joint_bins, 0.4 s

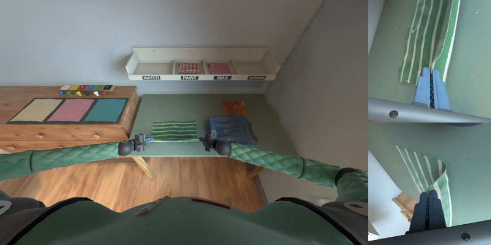R joints 25 54 -72 121 -2 -35 168, 581 -121 851, 63 50 -59, -68 -1 -73, 2. L joints 38 66 -87 119 -14 -24 8, 583 239 850, 64 -50 -59, -68 0 -74, 2. Torso joints 869. Base. Head 0 52. Camera 135 1 1621, 61 0 -79, 0 -100 0

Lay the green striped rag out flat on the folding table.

87 120 160 124 107 138 115 7 97 125 147 125 86 126 149 0 128 128 128 128 128 128
